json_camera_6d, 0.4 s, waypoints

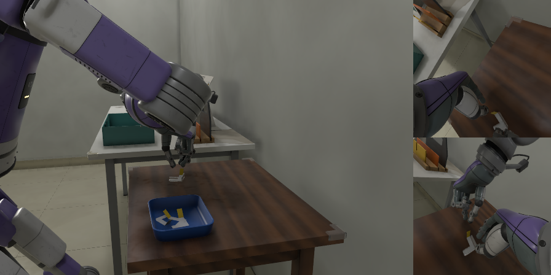R -82 70 898, 0 96 28, 87 -14 47, 11, tips 15 34 124, 24 60 125, 7 60 125, -10 40 66. L -69 59 974, -17 91 -38, 0 -38 -92, 1, tips 15 -35 124, 16 -58 125, 7 -44 75, -10 -40 66. Base. Camera 331, 0 -97 -23
{"right": {"position": [-0.082, 0.070, 0.898], "rotation": [-0.491, -0.238, 0.838, 0.871, -0.138, 0.472], "gripper": 0.011, "thumb": [0.015, 0.034, 0.124], "index": [0.024, 0.060, 0.125], "middle": [0.007, 0.060, 0.125], "ring": [-0.010, 0.040, 0.066]}, "left": {"position": [-0.069, 0.059, 0.974], "rotation": [0.986, 0.155, -0.062, 0.003, -0.383, -0.924], "gripper": 0.001, "thumb": [0.015, -0.035, 0.124], "index": [0.016, -0.058, 0.125], "middle": [0.007, -0.044, 0.075], "ring": [-0.010, -0.040, 0.066]}, "base": [0.000, 0.000, 0.000]}

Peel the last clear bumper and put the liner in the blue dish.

{"right": {"position": [-0.080, 0.067, 0.898], "rotation": [-0.323, -0.258, 0.911, 0.946, -0.099, 0.308], "gripper": 0.011, "thumb": [0.015, 0.034, 0.124], "index": [0.024, 0.060, 0.125], "middle": [0.007, 0.060, 0.125], "ring": [-0.010, 0.040, 0.065]}, "left": {"position": [-0.070, 0.062, 0.970], "rotation": [0.986, 0.154, -0.061, 0.002, -0.382, -0.924], "gripper": 0.001, "thumb": [0.015, -0.035, 0.124], "index": [0.016, -0.058, 0.125], "middle": [0.007, -0.043, 0.074], "ring": [-0.010, -0.040, 0.066]}, "base": [0.000, 0.000, 0.000]}
